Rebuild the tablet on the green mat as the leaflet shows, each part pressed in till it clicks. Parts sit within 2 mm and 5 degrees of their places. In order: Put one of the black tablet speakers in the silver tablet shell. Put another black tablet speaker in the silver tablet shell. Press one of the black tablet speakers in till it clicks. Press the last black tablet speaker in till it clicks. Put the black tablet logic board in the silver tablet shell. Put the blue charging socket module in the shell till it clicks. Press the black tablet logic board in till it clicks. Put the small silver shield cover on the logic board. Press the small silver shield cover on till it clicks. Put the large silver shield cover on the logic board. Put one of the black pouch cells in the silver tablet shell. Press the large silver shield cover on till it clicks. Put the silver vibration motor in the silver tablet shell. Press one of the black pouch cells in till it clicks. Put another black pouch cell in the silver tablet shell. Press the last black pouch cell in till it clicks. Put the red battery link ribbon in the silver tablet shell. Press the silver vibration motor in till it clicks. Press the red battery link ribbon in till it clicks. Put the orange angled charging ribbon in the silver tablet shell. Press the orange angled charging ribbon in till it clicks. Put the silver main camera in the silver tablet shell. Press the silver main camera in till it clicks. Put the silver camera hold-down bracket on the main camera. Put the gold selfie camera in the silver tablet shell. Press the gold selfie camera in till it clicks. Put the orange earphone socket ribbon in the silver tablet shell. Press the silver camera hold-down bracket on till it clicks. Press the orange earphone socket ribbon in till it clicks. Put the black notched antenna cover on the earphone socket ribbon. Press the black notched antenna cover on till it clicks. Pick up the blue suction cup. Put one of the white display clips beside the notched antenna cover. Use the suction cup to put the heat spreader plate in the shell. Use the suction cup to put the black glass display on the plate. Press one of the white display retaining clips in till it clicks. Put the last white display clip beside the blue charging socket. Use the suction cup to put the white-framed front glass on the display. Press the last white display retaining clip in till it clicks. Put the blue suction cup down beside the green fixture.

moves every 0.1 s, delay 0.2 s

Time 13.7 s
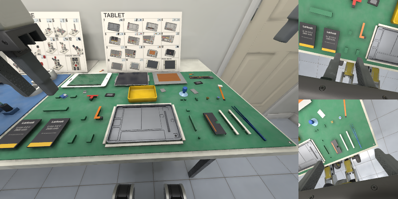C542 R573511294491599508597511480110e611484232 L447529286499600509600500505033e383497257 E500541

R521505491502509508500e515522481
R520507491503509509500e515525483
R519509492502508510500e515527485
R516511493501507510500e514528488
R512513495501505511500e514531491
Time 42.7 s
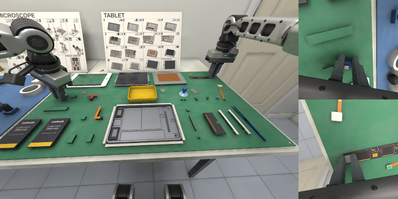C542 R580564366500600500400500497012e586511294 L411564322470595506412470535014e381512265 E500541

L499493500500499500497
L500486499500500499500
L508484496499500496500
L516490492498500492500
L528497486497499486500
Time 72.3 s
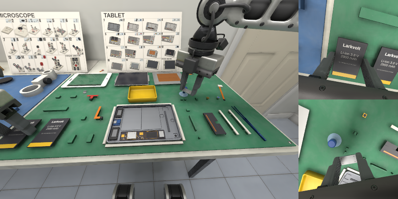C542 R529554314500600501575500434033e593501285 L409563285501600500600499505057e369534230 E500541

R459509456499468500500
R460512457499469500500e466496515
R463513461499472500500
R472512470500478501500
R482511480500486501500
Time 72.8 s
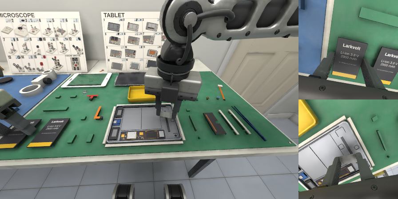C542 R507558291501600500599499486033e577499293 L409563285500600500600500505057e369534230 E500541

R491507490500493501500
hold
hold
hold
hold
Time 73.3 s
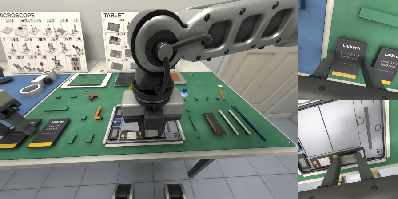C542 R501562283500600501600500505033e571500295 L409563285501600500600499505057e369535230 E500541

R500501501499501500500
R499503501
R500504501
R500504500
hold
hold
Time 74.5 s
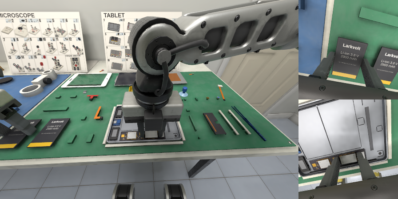C542 R500564284500600500600500504037e571501295 L409563285501600500600499505057e369535230 E500541

hold
hold
hold
R500500500500500500475
hold
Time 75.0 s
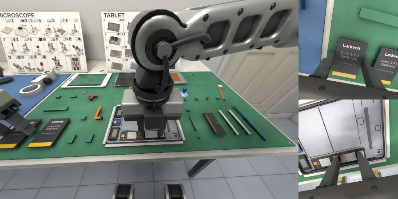C542 R500562284500600500600500504037e571501295 L409563285501600500600499505057e369535230 E500541

hold
hold
R500502500
R500506500501500499500
R500510500
R500512499
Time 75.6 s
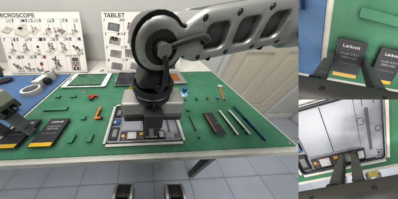C542 R500563284500600500600500504012e571501295 L409563285501600500600499505057e369535230 E500541

R500513499
R500512499499499500500
R500510499
R500505499
R500503499
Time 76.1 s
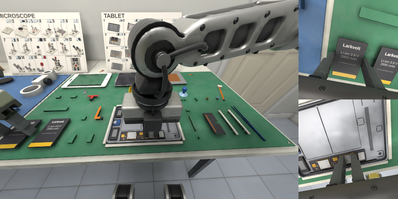C542 R500564284500600501600500504012e571502296 L409563285500600500600500505057e369535230 E500541

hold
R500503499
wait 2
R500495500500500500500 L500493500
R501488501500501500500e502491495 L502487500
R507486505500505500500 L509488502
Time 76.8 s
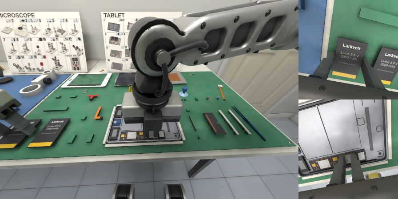C542 R500564284500600501600500504012e571501295 L409563285501600500600499505057e369534230 E500541

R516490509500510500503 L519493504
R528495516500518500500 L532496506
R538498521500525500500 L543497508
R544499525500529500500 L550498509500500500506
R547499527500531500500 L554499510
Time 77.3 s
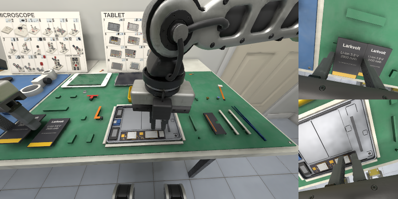C542 R509559289501600501599500484015e583500290 L419558287500600500600500505058e370522240 E500541

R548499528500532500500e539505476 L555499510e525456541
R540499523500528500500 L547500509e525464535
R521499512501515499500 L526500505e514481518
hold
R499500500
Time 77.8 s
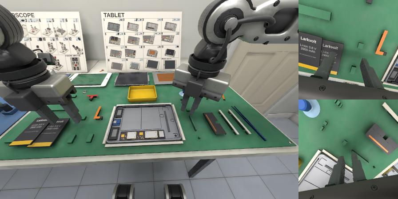C542 R530558301500600500579500439015e599503281 L443558291499600500600501505054e380504257 E500541

R500500500
R500500500500500500500 L500500500500500500538
R505500503500503500500 L498500499500496500500
R512500507500508500500 L494500499500490500500
R523500513500516501500 L489501498500481500500
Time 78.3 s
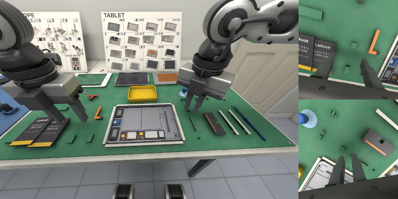C542 R532558302501600501577500436015e601503280 L445558291500600500600500505084e381503258 E500541

R533500519500522501500 L484501497500473500500
R541501523500527500500 L481500496500468500500
R545502525500530500500 L478501496500464500500
R546502526500530500500e516507483 L477501496500463500500e490514481
R545501525500529500500 L478501495500463501500e491514482
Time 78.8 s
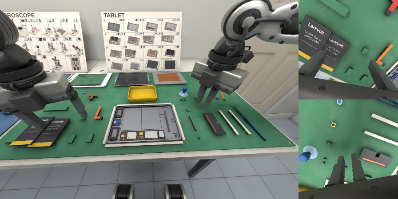C542 R548558311500600500548500412015e610508272 L437558290500600500588500548092e375510250 E500541

R536501521500524500500 L478501495500463501500e491516482
R526502515500518500500 L477501495500462500500
R515501509500511499500 L478501496500463500500
L479501496500464500500
R501500501 L482500497500470501500
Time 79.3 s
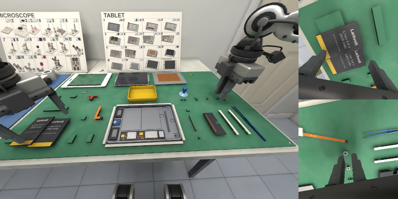C542 R567559322499600500507500400015e615510268 L425559287501600500537500593092e371519241 E500541

L487500497499479500500
L493501499499488500500
L497501500
hold
hold
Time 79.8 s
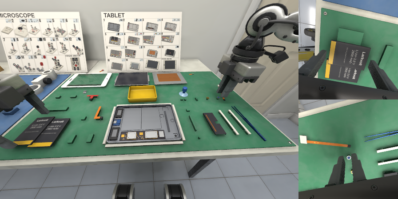C542 R568559322500600500505500400015e615510268 L418559286501600500498500600092e370525237 E500541

R499505499 L500499500501506500471
R499510499 L500499500501514500500
R500511500 L500498500501523500500
R500507500 L499498500502530500500
R500503500 L499498500502534500500
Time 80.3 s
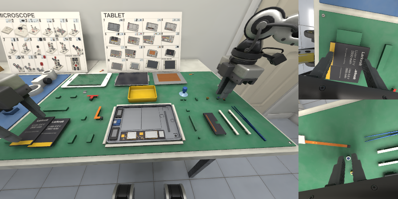C542 R567562322500600500505500400015e615511268 L418559286500600501511499599063e369525237 E500541

L500499500502537499500
L500499501502538499500
L500499501501538499500
L500500500501538498500
L500500500501538498500
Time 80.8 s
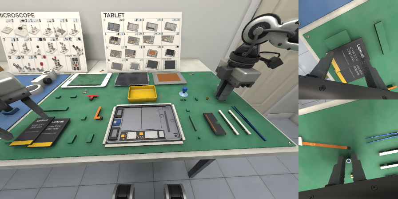C542 R567563322500600500505500400015e615512268 L418558286503600504569495573063e369527235 E500541

R500500500 L499500499501537498500
L500499500501535498500
L500501500500527499500
L500502500500518499500
L500502499500509500500
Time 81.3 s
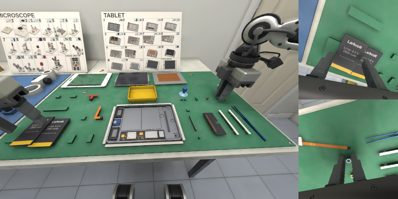C542 R567563322500600500505500400015e615512268 L418558286508600501599492515063e369528235 E500541

L500501499500503500500
L500500500
hold
R500500500501500500493
hold
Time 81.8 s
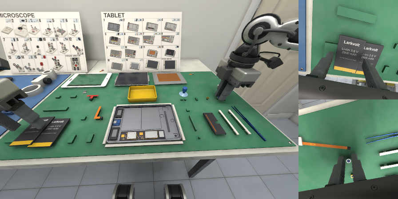C542 R568563322500600500505500400015e615512268 L418558286509600500600491503063e369529235 E500541

hold
hold
L500501500
R500500500500500500497 L501505500500500499500
R500500500500500500507 L501509501501500498500
L501509501
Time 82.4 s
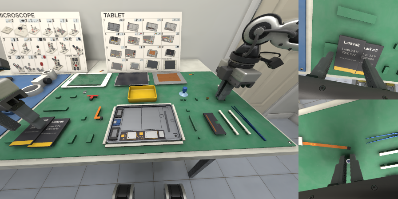C542 R567563322500600501505501400009e615512268 L418559286509600500600491503063e369529235 E500541

L501507501
hold
hold
hold
hold
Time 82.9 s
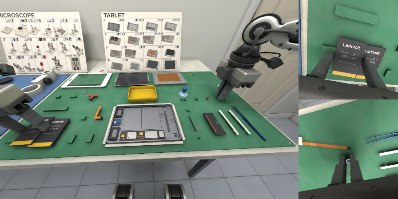C542 R567563322500600501505501400009e615512268 L418562287510599501599490503063e369530233 E500541

hold
L500500500500500500491
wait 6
L500500500500500500496
hold
hold
L500493500
L501486501
L509488502
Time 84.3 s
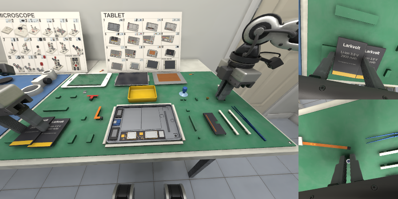C542 R567563322500600501505501400009e615512268 L418561286510599501599490503057e369530233 E500541

L520494504500500501500
L533497506500500502500e507467524
L544497509500500502500e512456532
L551497510500499502500e520451539
L555499510e529453544
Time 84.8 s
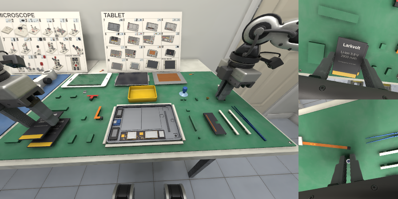C542 R567563322500600501505501400009e615512268 L431557289507600501600492503057e372516244 E500541

L557500511500500501500e536455545
L558502511500500502500
L558503511500500502500
L557504510500500501500
L555504510500500501500e553480535
